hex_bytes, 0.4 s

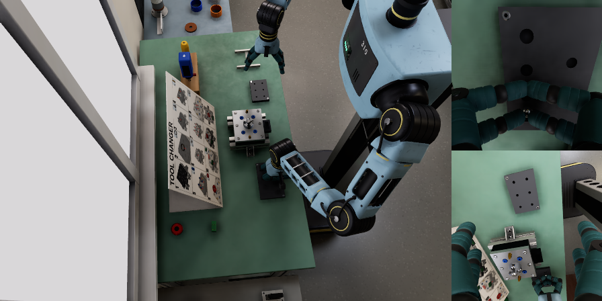R 117 1076 823, -2 99 -13, 99 0 -12, 112, tips 19 -66 131, 19 66 131, -19 66 131, -19 -66 131. L 155 1260 463, 0 100 0, -100 0 -9, 0, tips 19 5 107, 19 -5 107, -19 -9 109, -19 9 109. Base. Camera 2106, -2 91 41, 100 2 0

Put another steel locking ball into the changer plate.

8008008008008008000008008008008008008008008008008008008008057FA80C800800800E3380088D83480075784D8007478508008B7850800800800
